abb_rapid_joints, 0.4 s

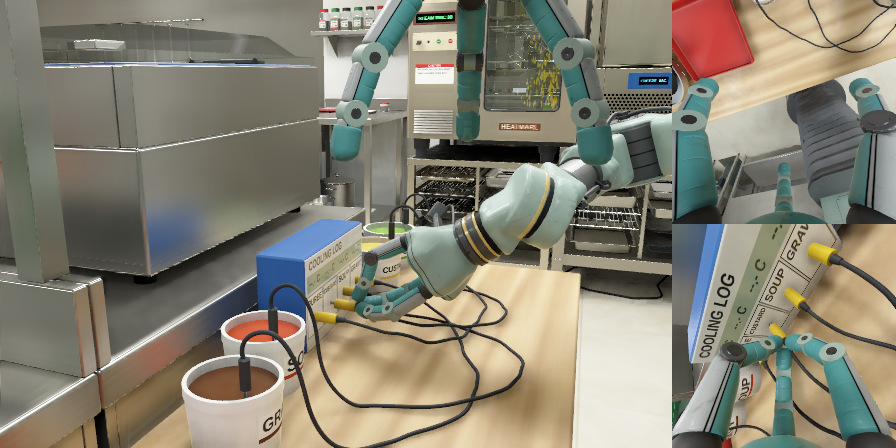R joints 70 47 -86 111 44 -87 -70, 637 -265 49, 81 -14 -57, -56 9 -82, 5, tips 0 -10 146, 9 5 146, -9 5 147. L joints 119 14 -97 76 -104 119 -69, 518 44 288, 0 0 -100, 0 -100 0, 142, tips 0 82 147, 71 -41 147, -71 -41 147. Torso joints 306. Camera 514 453 328, 21 -95 -24, -98 -22 -1
T_ROB_R: MoveAbsJ [70.0,47.5,-86.0,110.9,43.5,-87.3,-70.0], vmax, fine, tool0;
T_ROB_R: g_MoveTo 4.7;
T_ROB_R: Set_thumb [0.0,-10.0,146.2];
T_ROB_R: Set_index [9.0,5.1,146.5];
T_ROB_R: Set_middle [-9.4,5.1,146.6];
T_ROB_L: MoveAbsJ [118.7,13.6,-97.2,75.5,-103.7,119.4,-68.8], vmax, fine, tool0;
T_ROB_L: g_MoveTo 142.1;
T_ROB_L: Set_thumb [0.0,82.0,146.6];
T_ROB_L: Set_index [71.1,-41.1,146.5];
T_ROB_L: Set_middle [-71.1,-41.0,146.5];
Set_torso [305.6];

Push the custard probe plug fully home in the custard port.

T_ROB_R: MoveAbsJ [70.1,47.2,-86.0,110.1,43.4,-86.6,-70.5], vmax, fine, tool0;
T_ROB_R: g_MoveTo 3.9;
T_ROB_R: Set_thumb [0.0,-9.9,146.2];
T_ROB_R: Set_index [8.5,5.5,146.3];
T_ROB_R: Set_middle [-8.7,5.4,146.5];
T_ROB_L: MoveAbsJ [118.7,13.6,-97.2,75.5,-103.7,119.4,-68.9], vmax, fine, tool0;
